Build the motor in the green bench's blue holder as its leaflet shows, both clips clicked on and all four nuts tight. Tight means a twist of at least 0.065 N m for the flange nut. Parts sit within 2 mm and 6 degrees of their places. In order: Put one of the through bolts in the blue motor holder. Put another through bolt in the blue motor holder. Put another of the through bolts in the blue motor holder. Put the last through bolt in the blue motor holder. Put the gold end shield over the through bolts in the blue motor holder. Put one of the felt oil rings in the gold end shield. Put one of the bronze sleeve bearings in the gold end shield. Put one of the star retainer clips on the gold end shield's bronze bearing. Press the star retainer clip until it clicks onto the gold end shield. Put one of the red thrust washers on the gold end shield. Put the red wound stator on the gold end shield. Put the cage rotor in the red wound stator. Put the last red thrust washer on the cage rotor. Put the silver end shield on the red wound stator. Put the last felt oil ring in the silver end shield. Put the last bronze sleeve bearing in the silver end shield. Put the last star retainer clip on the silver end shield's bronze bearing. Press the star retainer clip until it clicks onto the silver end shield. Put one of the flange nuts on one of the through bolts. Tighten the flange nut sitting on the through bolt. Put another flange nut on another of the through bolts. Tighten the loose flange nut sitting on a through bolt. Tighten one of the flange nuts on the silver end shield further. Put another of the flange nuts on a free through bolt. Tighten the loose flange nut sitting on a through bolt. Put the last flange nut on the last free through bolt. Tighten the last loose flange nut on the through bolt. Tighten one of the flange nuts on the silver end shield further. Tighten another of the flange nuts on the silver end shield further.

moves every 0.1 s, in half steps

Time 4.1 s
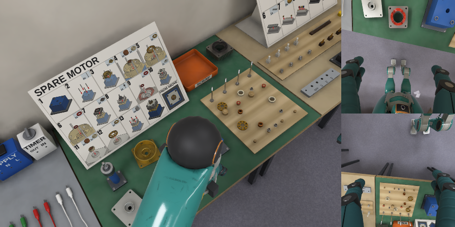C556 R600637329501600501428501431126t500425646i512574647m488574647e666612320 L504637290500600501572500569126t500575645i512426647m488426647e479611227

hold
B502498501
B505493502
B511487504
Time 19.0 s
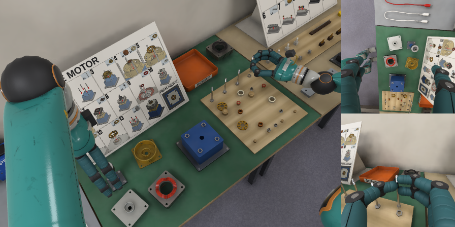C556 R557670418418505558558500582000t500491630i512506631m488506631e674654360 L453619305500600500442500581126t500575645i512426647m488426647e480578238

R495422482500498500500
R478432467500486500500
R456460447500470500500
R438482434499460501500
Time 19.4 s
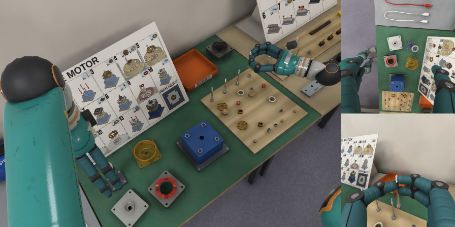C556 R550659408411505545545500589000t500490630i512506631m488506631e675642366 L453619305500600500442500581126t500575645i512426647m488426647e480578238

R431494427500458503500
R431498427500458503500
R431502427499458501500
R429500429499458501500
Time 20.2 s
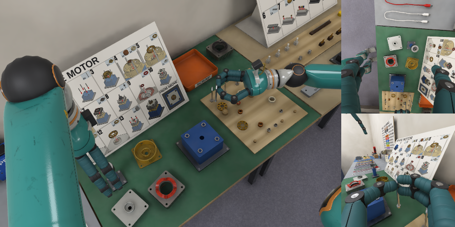C556 R520658375401502485485501599000t500490630i512506631m488506631e653657368 L453619305500600500442500581126t500575645i512426647m488426647e480578238

R428500428500458503500e414516509
R428500428500458503500e408514504
R429502429500460500500
R437502436500466500500t500509493
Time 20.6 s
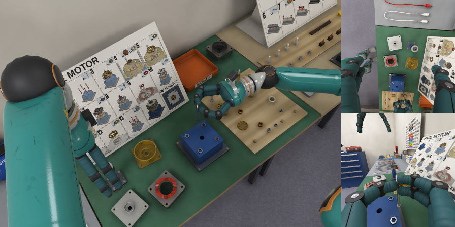C556 R505658359410500456456500590000t500490630i512506631m488506631e633660369 L453619305500600500442500581126t500575645i512426647m488426647e480578238

R450506448500476500500
R464508460500488500500
R473512468
R482510478
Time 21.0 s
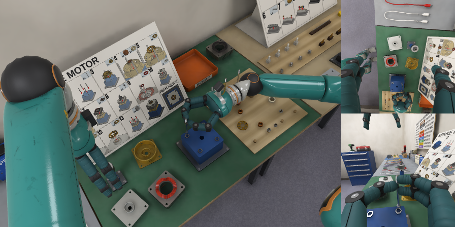C556 R498660350414500448448500586000t500491630i512506631m488506631e622662367 L453619305500600500442500581126t500575645i512426647m488426647e480578238

R491506492
hold
R500500500
hold
R501504501503502497500
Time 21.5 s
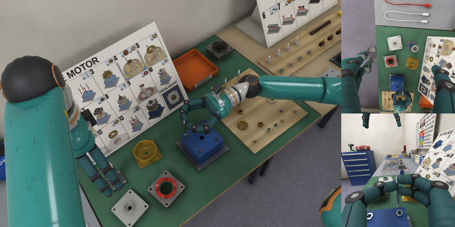C556 R497661349414500449449500586000t500491630i512506631m488506631e621662366 L453619305500600500442500581126t500575645i512426647m488426647e480578238

R504510504504504493500
R506512503502504491500
R504508501
R500506500501502499500
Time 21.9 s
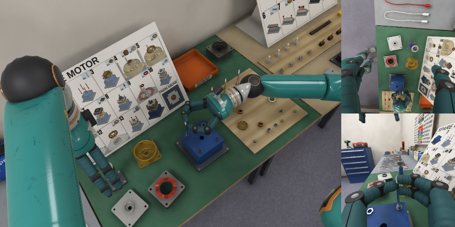C556 R498663350413505451451501587000t500491630i512506631m488506631e623660368 L453619305500600500442500581126t500575645i512426647m488426647e480578238

R500506500
R500506500
R500506500
R500506500
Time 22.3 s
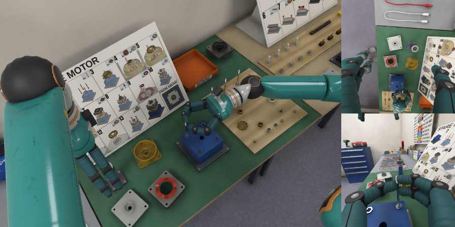C556 R498664350413505451451501587000t500491630i512506631m488506631e623661367 L453619305500600500442500581126t500575645i512426647m488426647e480578238

hold
hold
Rt500507495i500495498m500495497
Rt500502498i500498499m500498499
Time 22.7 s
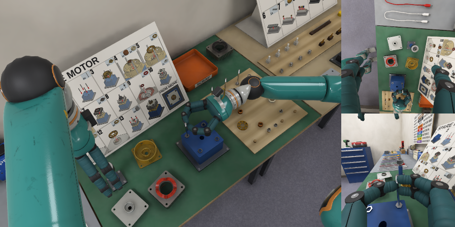C556 R498664350413505451451501587000t500490630i512506631m488506631e623661367 L453619305500600500442500581126t500575645i512426647m488426647e480578238

Rt500499500i500501500m500501500
Rt500498500i500502500m500502500
Rt500496500i500504500m500504500
Rt500492500i500509500m500509500
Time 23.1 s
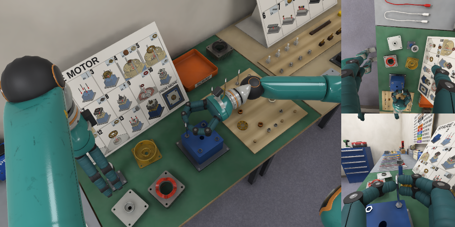C556 R498664350413505451451501587004t500488630i512509631m488509631e623661367 L453619305500600500442500581126t500575645i512426647m488426647e480578238

Rt500491500i500511500m500511500
Ri500509500
hold
hold
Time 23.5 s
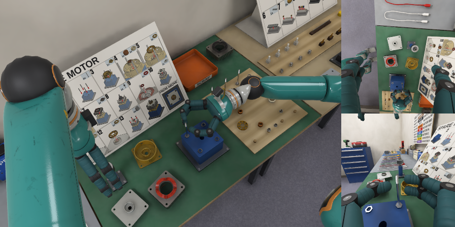C556 R498664350413506451451501587022t500480630i512519631m488519631e623661367 L453619305500600500442500581126t500575645i512426647m488426647e480578238

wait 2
R501500501
R513500509m500500499
R528498517t500500499
R542498525e540492509
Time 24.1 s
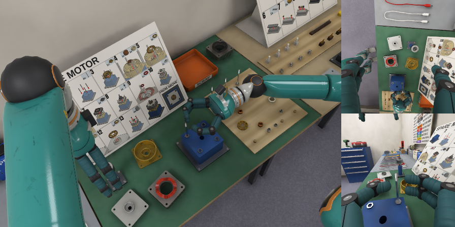C556 R501664352413506452452501587022t500479630i512519631m488519631e625661368 L453619305500600500442500581126t500575645i512426647m488426647e480578238

R554498532500506500500e556492510
R567498551500524500500e585494504
R576502568500542500500e607494497
R582500576500554500500e613484491
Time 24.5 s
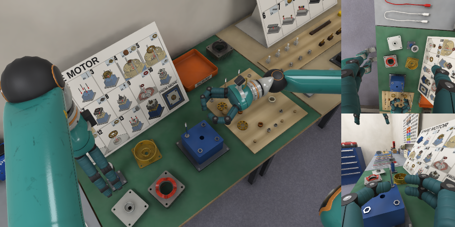C556 R514664363406506467467501594022t500480629i512519631m488519630e643659369 L453619305500600500442500581126t500575645i512426647m488426647e480578238

R584500577500558503500e605476487
R584498580500558503500
R584504583500558500500
R581502583500558500500
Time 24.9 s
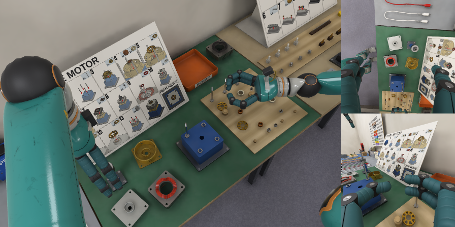C556 R532664381401506510510500600022t500479629i512519631m488519630e664652367 L453619305500600500442500581126t500575645i512426647m488426647e480578238

R581502580501558501500
R580504579501558501500
R574508577500554500500i500499499
R553528555500540500500t500502499i500498499m500498499
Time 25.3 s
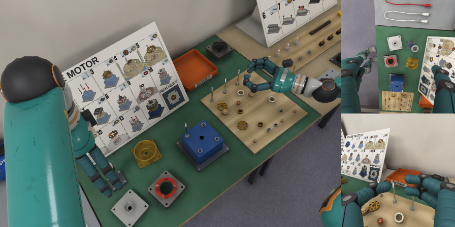C556 R549665399413505549549500587022t500479629i512519631m488519630e673647365 L453619305500600500442500581126t500575645i512426647m488426647e480578238

R529550531500522500500t500500501i500499500m500500501
R511560512500510500500t500502500i500498500m500499500
R503554503t500500501i500500501
R499534499
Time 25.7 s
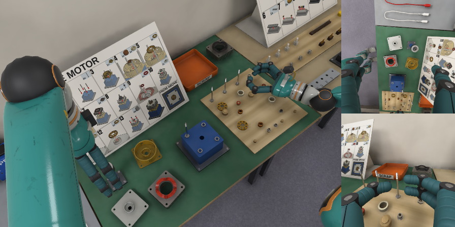C556 R553676404419505558558500581019t500481629i512517631m488518630e673655359 L453619305500600500442500581126t500575645i512426647m488426647e480578238

Ri500501500
hold
hold
R486502509t500501500
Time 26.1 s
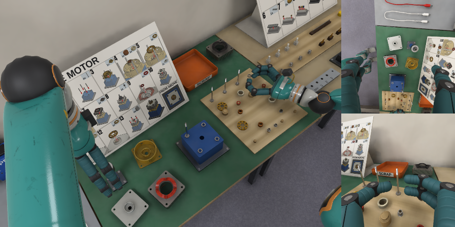C556 R553678404419506558558500581020t500481630i512518631m488518630e672657359 L453619305500600500442500581126t500575645i512426647m488426647e480578238

R473504519
R469502520t500504498i500497499m500498499
R474502517t500502500i500498500m500498500
R478502515t500504498i500497499m500497499
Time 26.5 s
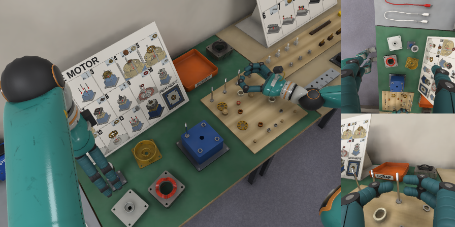C556 R547678408419505558558500581015t500483629i512516630m488516630e666658361 L453619305500600500442500581126t500575645i512426647m488426647e480578238

R480502514t500500501i500499501m500499501
Rt500502499i500497499m500498499
R497500503t500499501i500500501m500500501
hold
R500500500
